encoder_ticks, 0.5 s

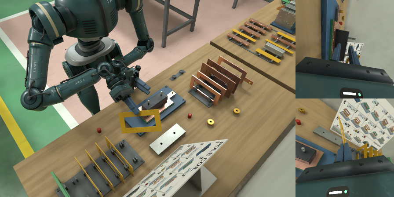R joints 48 40 -64 124 3 -80 25, 531 -136 150, 89 2 -45, 33 -71 62, 1. L joints 13 11 -69 110 -64 -84 161, 423 20 72, 98 14 -12, 13 -6 99, 25. Torso joints 416. Base. Camera 941 -453 868, -46 43 -78, 67 75 1
2599,2505,1321,3454,2082,1135,2338,1,2200,2176,1258,3304,1317,1098,3876,25,416,0,0,2048

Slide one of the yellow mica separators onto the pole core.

2580,2499,1094,3472,1678,1307,2191,0,2338,2423,1430,3620,1845,1071,3422,25,416,0,0,2048
